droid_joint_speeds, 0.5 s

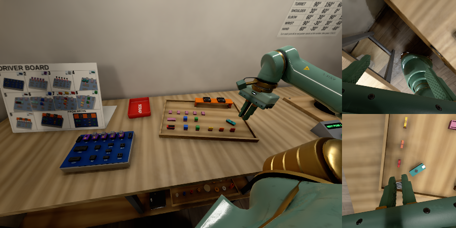R joints 118 115 -87 121 -129 132 -111, 280 -513 103, 4 11 -99, 94 -33 0, 12. L joints 146 64 -107 103 164 -136 91, 451 359 237, 0 0 -100, 0 -100 0, 110. Torso joints 230. Base. Head -38 40. Camera 181 -52 414, 61 -47 -64, -61 -79 0

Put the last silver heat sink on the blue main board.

[0.21, -0.64, -0.29, 0.29, 0.34, -0.41, 1.27, 1.00, 0.02, 0.00, 0.00, 0.00, 0.02, -0.01, 0.01, 0.00, -0.004, 0.000, 0.000, 0.000, 0.00, 0.00]
